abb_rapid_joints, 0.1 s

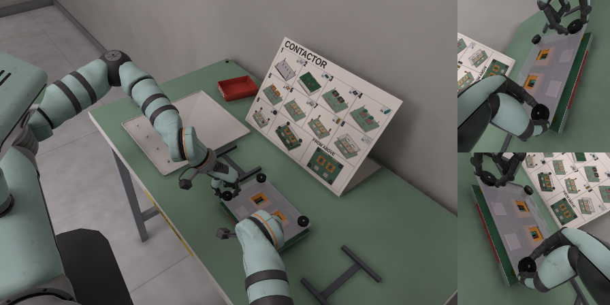R joints 67 66 -55 118 81 -73 59, 512 -155 917, 0 0 -100, 86 51 0, 11, tips 13 23 104, 13 56 105, 5 38 53. L joints 98 48 -87 113 74 -70 92, 504 16 916, 0 0 -100, -89 45 0, 12, tips 13 -23 104, 13 -57 105, 5 -38 53. Torso joints 206. Base. Camera 211 -488 1647, 36 61 -70, 86 -51 0
T_ROB_R: MoveAbsJ [67.1,66.5,-55.2,117.9,81.1,-72.7,59.4], vmax, fine, tool0;
T_ROB_R: g_MoveTo 11.4;
T_ROB_R: Set_thumb [13.3,23.0,104.0];
T_ROB_R: Set_index [13.0,56.4,104.8];
T_ROB_R: Set_middle [5.2,37.6,53.2];
T_ROB_L: MoveAbsJ [98.2,47.9,-87.2,112.7,73.9,-69.6,91.5], vmax, fine, tool0;
T_ROB_L: g_MoveTo 11.6;
T_ROB_L: Set_thumb [13.0,-23.0,104.2];
T_ROB_L: Set_index [13.0,-56.6,105.4];
T_ROB_L: Set_middle [5.4,-37.8,52.7];
Set_torso [206.0];
Set_base [0.0,0.0,0.0];

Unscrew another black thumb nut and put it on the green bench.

T_ROB_R: MoveAbsJ [67.2,66.5,-55.2,117.9,81.2,-72.7,59.4], vmax, fine, tool0;
T_ROB_R: g_MoveTo 0.0;
T_ROB_R: Set_thumb [14.0,34.9,100.6];
T_ROB_R: Set_index [14.7,44.4,101.3];
T_ROB_R: Set_middle [5.2,37.7,53.2];
T_ROB_L: MoveAbsJ [99.5,46.1,-88.1,112.8,74.7,-75.6,101.8], vmax, fine, tool0;
T_ROB_L: g_MoveTo 0.0;
T_ROB_L: Set_thumb [14.1,-35.3,101.1];
T_ROB_L: Set_index [14.8,-42.8,101.6];
T_ROB_L: Set_middle [5.5,-37.8,52.6];
Set_base [0.1,-0.1,0.0];
